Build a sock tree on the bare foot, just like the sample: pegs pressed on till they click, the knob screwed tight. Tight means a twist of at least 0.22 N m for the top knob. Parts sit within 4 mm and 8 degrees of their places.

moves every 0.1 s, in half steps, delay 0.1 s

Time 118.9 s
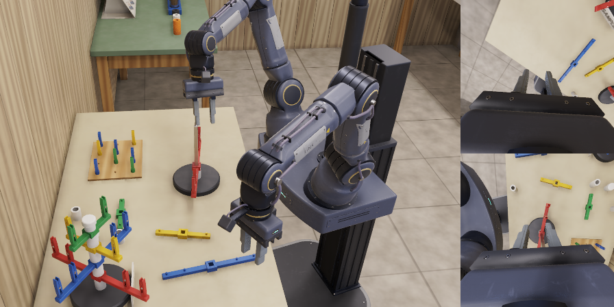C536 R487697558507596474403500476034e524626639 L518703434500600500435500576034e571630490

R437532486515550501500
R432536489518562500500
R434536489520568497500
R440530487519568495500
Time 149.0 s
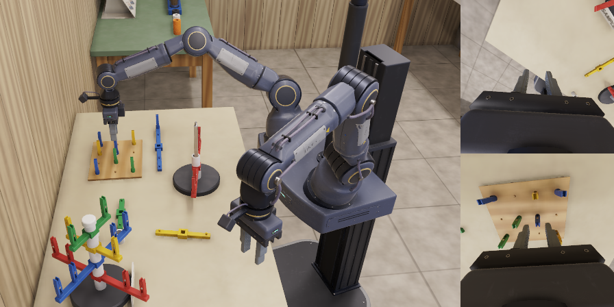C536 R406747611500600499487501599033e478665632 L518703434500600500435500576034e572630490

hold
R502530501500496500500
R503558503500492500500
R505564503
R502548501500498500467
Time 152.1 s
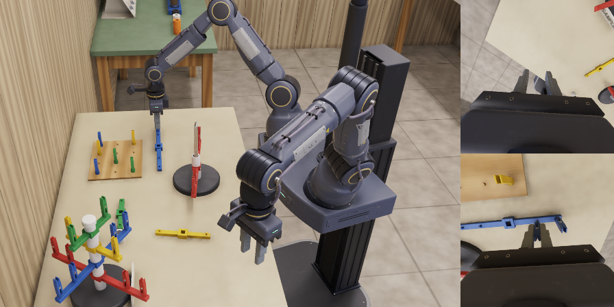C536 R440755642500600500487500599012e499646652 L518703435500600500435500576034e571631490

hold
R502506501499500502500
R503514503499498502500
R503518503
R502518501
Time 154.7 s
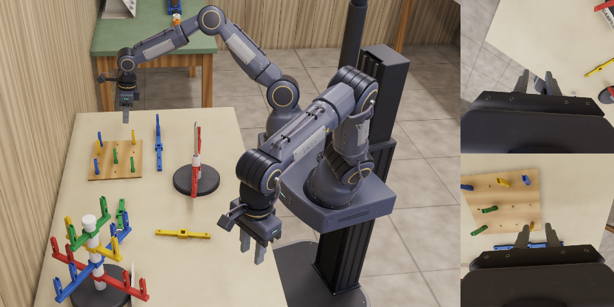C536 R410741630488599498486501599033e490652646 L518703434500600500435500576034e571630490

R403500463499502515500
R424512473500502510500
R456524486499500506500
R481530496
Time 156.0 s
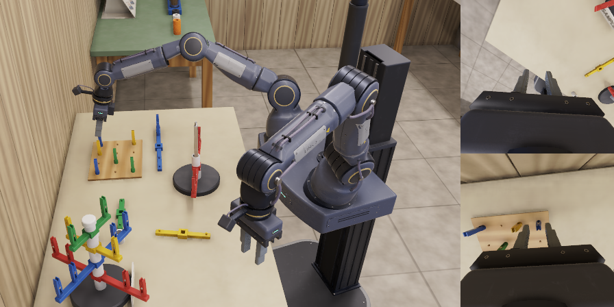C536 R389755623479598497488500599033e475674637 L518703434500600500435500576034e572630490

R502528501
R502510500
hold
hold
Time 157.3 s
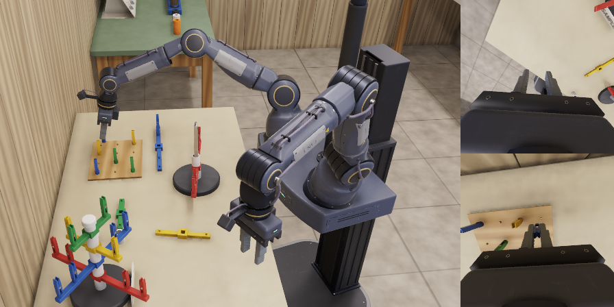C536 R398753618479598497488500599012e480663637 L518703435500600500435500576034e572630490

R604480445e549426499
R604482443
R602480443
R604480443500498498500
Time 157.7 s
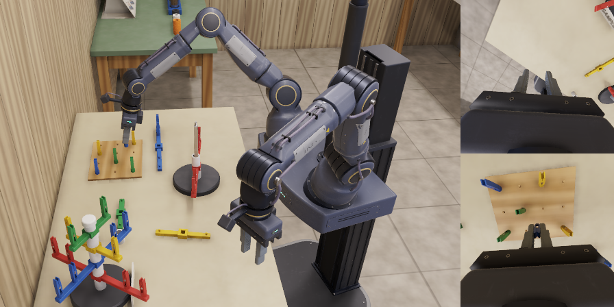C536 R418749607479598497488500599012e489650637 L518703434500600500435500576034e571630490

R606482442
R597486451
R588490457
R559512472
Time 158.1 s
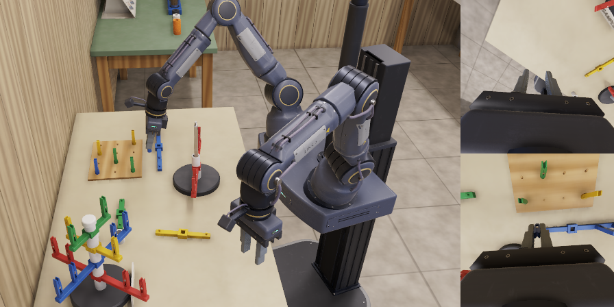C536 R440746595479598497487500599012e500639633 L518703434500600500435500576034e571630490

R530536489
R512542497
R504534499
R502520500
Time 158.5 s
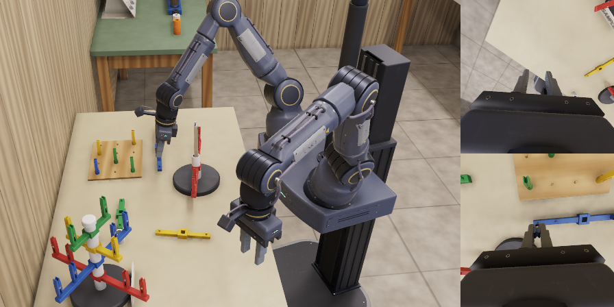C536 R446753592480598497487500599012e500638629 L518703434500600500435500576034e571630490

hold
hold
hold
hold
R500508502500498502500
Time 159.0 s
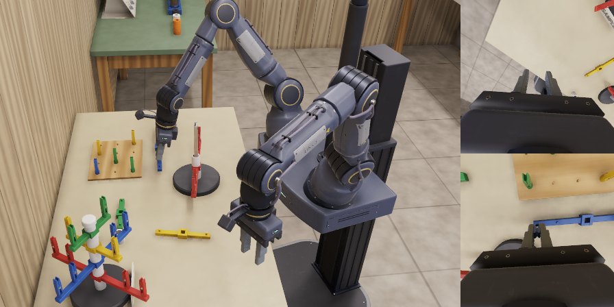C536 R446755592480598497487500599012e498639628 L518703434500600500435500576034e571630490

R500518502
R500522502500500502500
R499520502
R500516502
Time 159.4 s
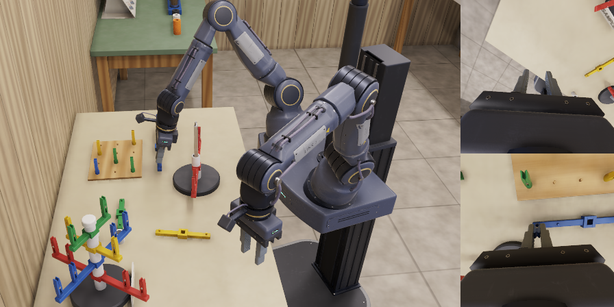C536 R446758592478598497486500599012e497640627 L518703434500600500435500576034e571630490

R500516502
R500514502
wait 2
R501508504500500500521
hold
R500506502
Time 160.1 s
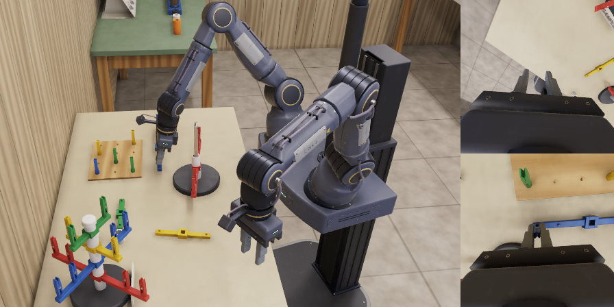C536 R446760592478598497486500599012e496641626 L518703434500600500435500576034e571630490

hold
R500504502
R502492501e500500510
R502472501
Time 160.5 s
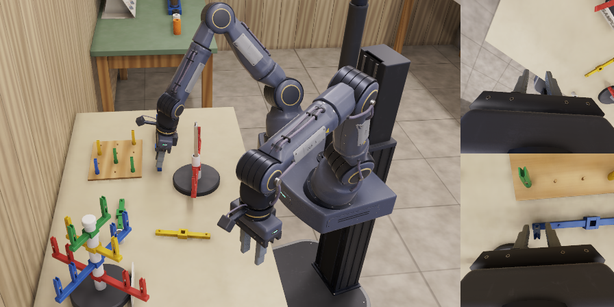C536 R446761592478598497486500599033e495642625 L518703434500600500435500576034e571630490

R500452502
R496432499
R485428497
R440444487
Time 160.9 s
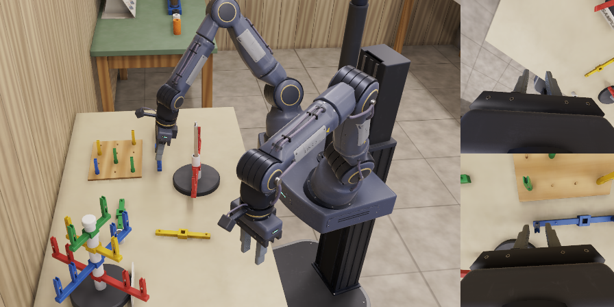C536 R446751592478598497486500599033e500638630 L518703434500600500435500576034e571630490

R392470478
R370484473
R375488474
R380490477500500500500
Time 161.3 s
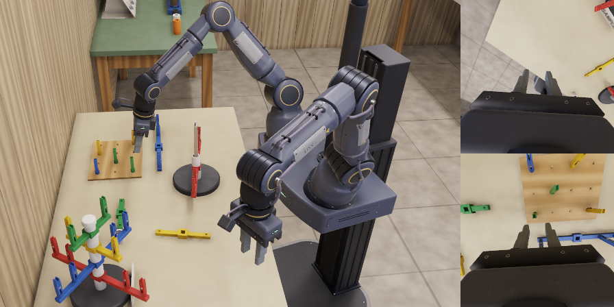C536 R426743588479598497486500599033e493644628 L518703434500600500435500576034e571630490

R383494476
R398502479
R420508484
R453520491
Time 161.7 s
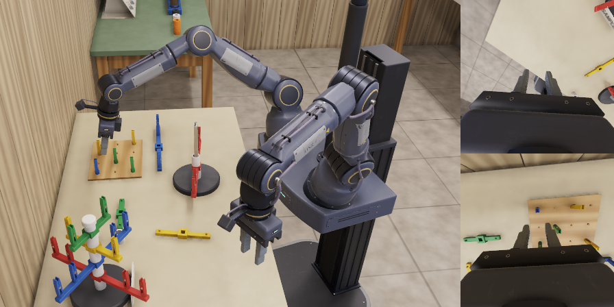C536 R400742583480598497486500599033e479661619 L518703434500600500435500576034e572630490

R485528497
R499520502
hold
hold
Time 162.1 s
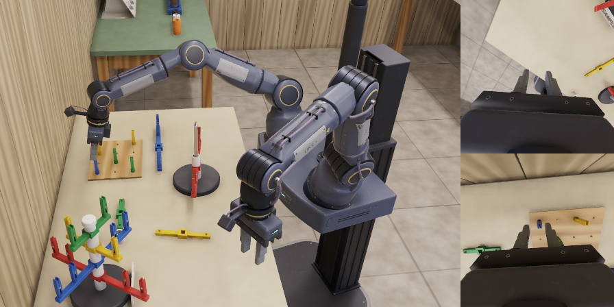C536 R394747581479598497486500599033e475669615 L518703434500600500435500576034e572630490

R500498502
hold
hold
R501528506500504500500
R500556510500506498500
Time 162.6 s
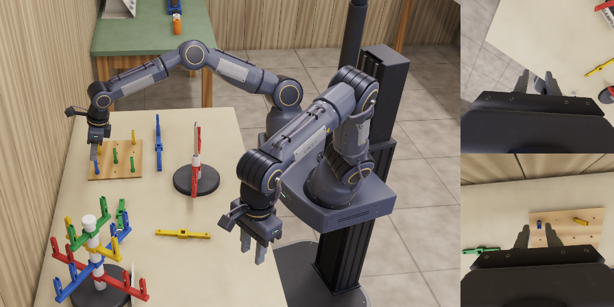C536 R394747582479598497486500599033e475669615 L518703434500600500435500576034e572630490

R502562508
R503550503498502500467
R504528501
R502508501
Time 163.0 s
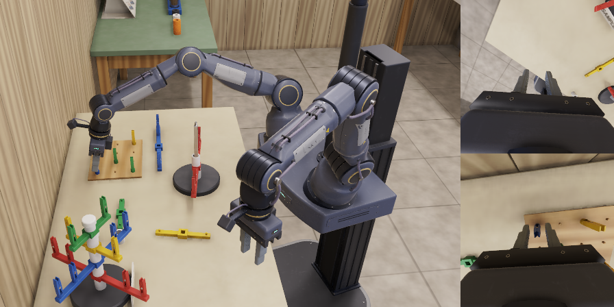C536 R394760583480598497489500599033e473674615 L518703434500600500435500576034e572630490

hold
hold
hold
hold
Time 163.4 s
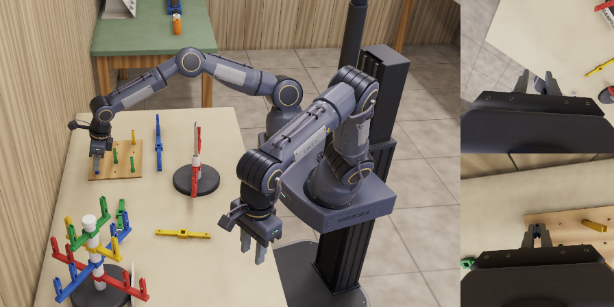C536 R394760583479598497489501599012e473675615 L518703434500600500435500576034e572630490

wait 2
R502474501
R507448504e509476510
R535430517e526440531
R569428531502498500500e546410547
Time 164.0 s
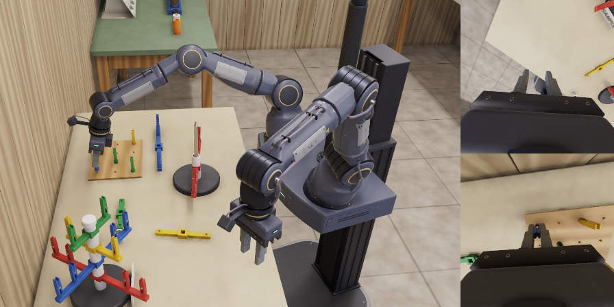C536 R394755583479598497489501599012e474672616 L518703434500600500435500576034e572630490

R594440542
R608464549500498500500
R615488553
R615502551500498498500
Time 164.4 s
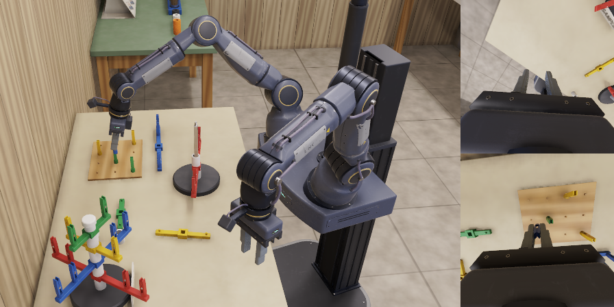C536 R413743591478598497488500599012e487651628 L518703434500600500435500576034e572630490

R610514550
R602524548
R576534536
R553542523
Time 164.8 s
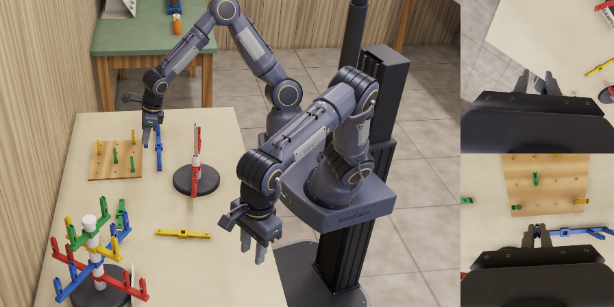C536 R436745602478598497487500599012e501639636 L518703434500600500435500576034e571630490

R527538512
R513530503
R506518501
R504506499
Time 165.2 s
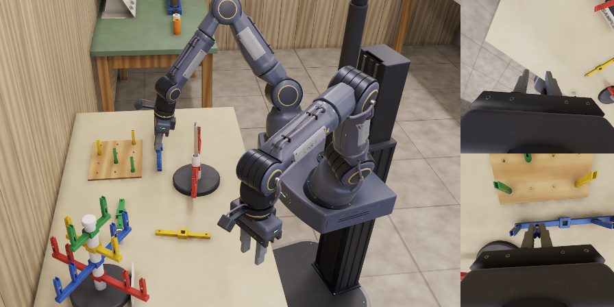C536 R444754605479598497487500599012e500639636 L518703434500600500435500576034e571630490

R502500500500498500500
hold
R500500502
hold
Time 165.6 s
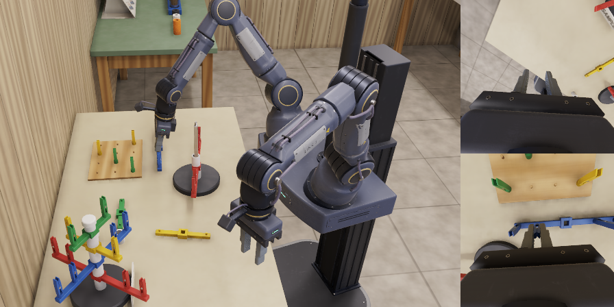C536 R444755605479598497486500599012e500639636 L518703434500600500435500576034e571630490

hold
hold
R502508500500502500500
R504516499499502502500
R504518501
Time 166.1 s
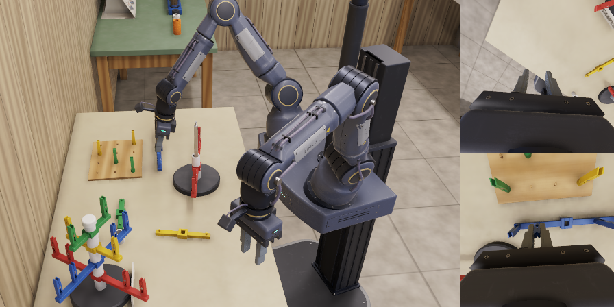C536 R444757605479598497487500599012e499640635 L518703434500600500435500576034e571630490

R503516503
R502516501
R502516501
R502514501
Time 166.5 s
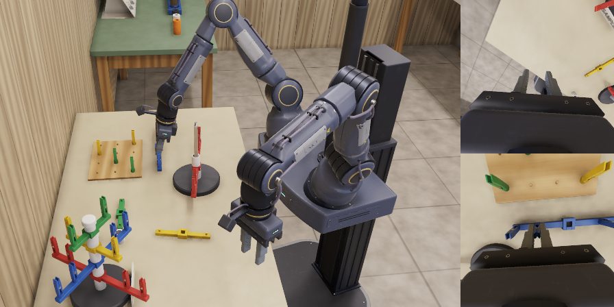C536 R444759605478597496487501599012e498641634 L518703434500600500435500576034e571630490

hold
hold
R502508501500500498521
R502506501
hold
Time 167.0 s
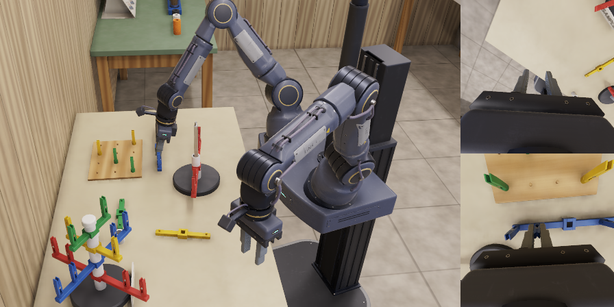C536 R444759605478598496487501599012e497641634 L518703434500600500435500576034e571630490

R502504501
R500500502
R502490501
R502470501
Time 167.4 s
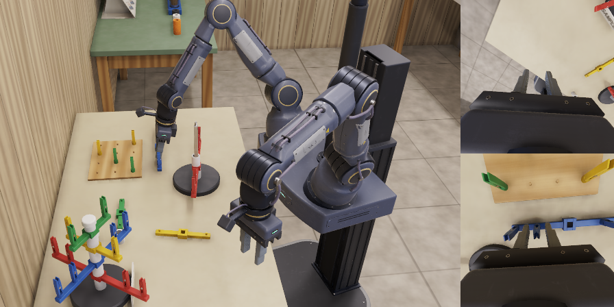C536 R444760605479598497487501599033e497641634 L518703434500600500435500576034e571630490

R502450501
R501432506
R501426512500492500504
R497444530500468502500
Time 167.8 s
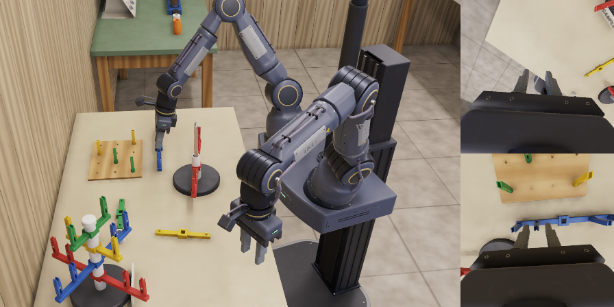C536 R444748606478598496486501599033e503637637 L518703434500600500435500576034e571630490

R494470546500442502500
R495488548500430502500
R497494540499426502504
R499496533498426500497
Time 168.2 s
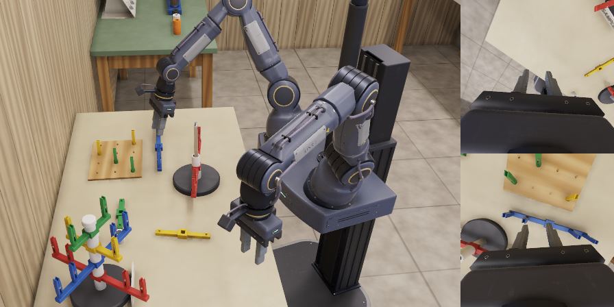C536 R443742614481597487445500584037e510636647 L518703434500600500435500576034e571630490

R501498529498428500500e496524546
R499496529499426502500
R499494533499426502500
R500494535498426500500
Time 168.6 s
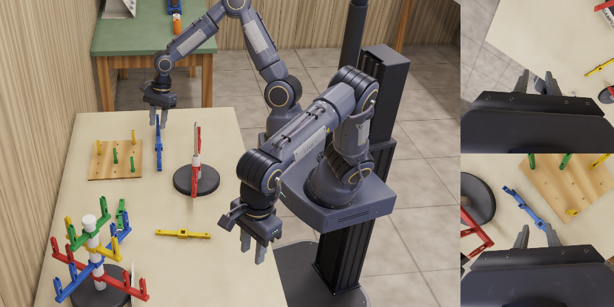C536 R443741621490597478409500542034e510640657 L518703434500600500435500576034e571630490

R498494537498428500500
R497502542498438500500
R499512539498454500500
R500524527500474502500
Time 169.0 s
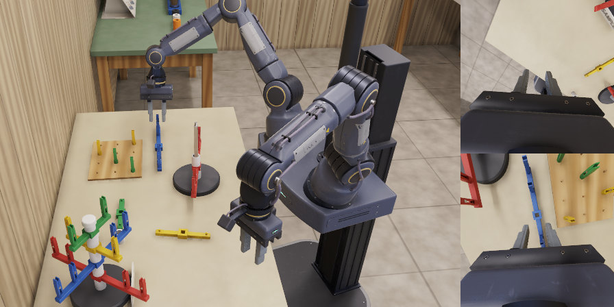C536 R442741630502596474400501494034e508646664 L518703435500600500435500576034e571630490

R499530513
R500520502
R502506500500500500500
hold
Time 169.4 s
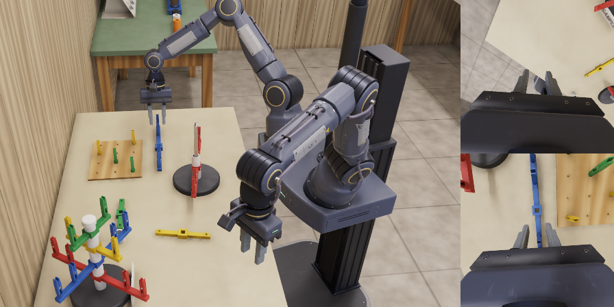C536 R442746632504597474401500487034e505650666 L518703435500600500435500576034e571630490

hold
hold
R500526500
R498554500
R498566500
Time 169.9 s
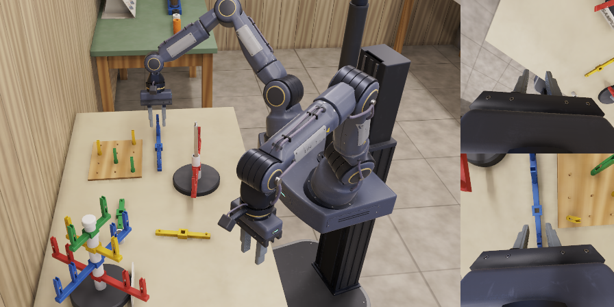C536 R442750632504597474401500487034e504651666 L518703434500600500435500576034e571630490

R500562500
R501558498
R503546497500500500466
R502528500
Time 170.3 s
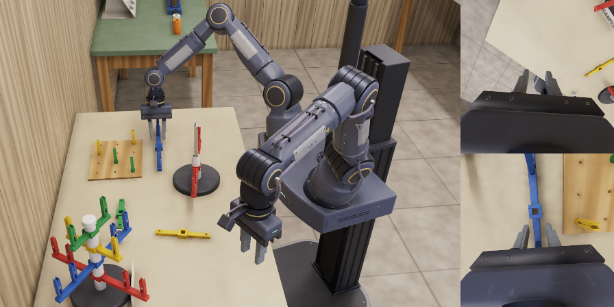C536 R441765632504596474401501486034e497660668 L518703435500600500435500576034e571630490

hold
R502500501
hold
hold
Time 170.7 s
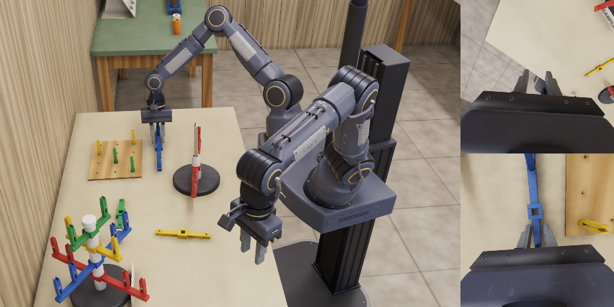C536 R441766632504597474401500486017e497661668 L518703435500600500435500576034e571630490

hold
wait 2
R502474500
R504444499500498500500
R510412489500482500500e530462497
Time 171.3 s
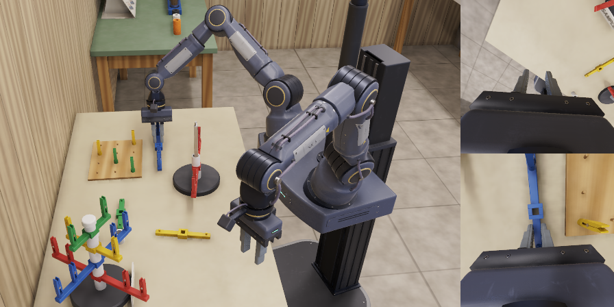C536 R441763632504597474401501486015e499657667 L518703435500600500435500576034e571630490

R518392481500464500500
R522376479500452500500
R521374477500448500500
R521374477500444500500
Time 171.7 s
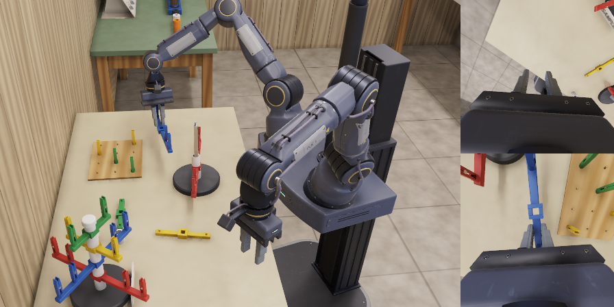C536 R445739628510597477409500459015e507647664 L518703435500600500435500576034e571630490

R521376477500440498500
R525382467498438499500
R533388457498436499500
R546408440500438500500
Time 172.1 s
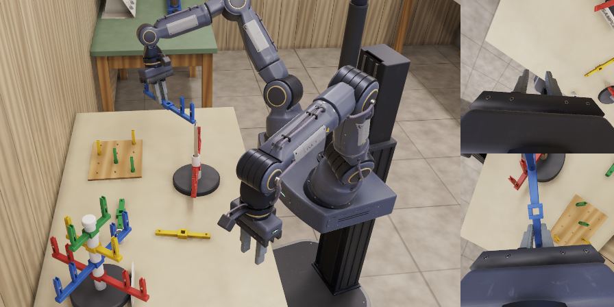C536 R449715623519597482432500427015e510643661 L518703435500600500435500576034e571630490

R558430425500440500500
R568456412500444500500
R569480408500450498500e489498480
R566494413500458498500e479504480
